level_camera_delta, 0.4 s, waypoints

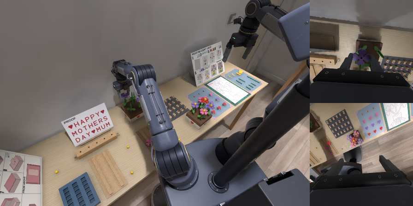R 419 402 710, 0 100 0, 95 0 30, 110. L -173 742 771, 0 100 0, 78 0 63, 52. Base. Camera 924, 3 73 69, 100 -4 0

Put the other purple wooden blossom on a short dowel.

R500500500500500500500 L501514501500500500494 B500500500
